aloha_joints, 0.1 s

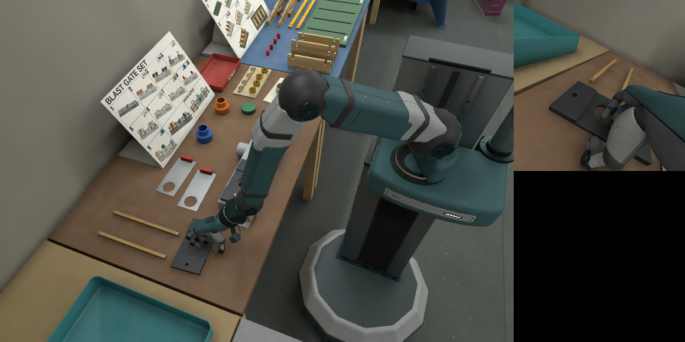R joints 59 58 108 -28 30, 386 -475 818, 34 2 -94, 14 -99 3, 21, tips 17 22 106, 17 72 108, 6 44 74. Torso joints 705. Base. Camera 758 -87 1801, -56 -30 -78, -42 90 -4
[1.021, 1.005, 1.882, -0.493, 0.519, 0.22, 0.017, 0.022, 0.106, 0.017, 0.072, 0.108, 0.006, 0.044, 0.074, 0.705, 0.000, 0.000, 0.000]

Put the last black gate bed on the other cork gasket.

[1.020, 1.005, 1.883, -0.496, 0.520, 0.21, 0.017, 0.023, 0.106, 0.017, 0.070, 0.108, 0.006, 0.044, 0.074, 0.705, 0.000, 0.000, 0.000]
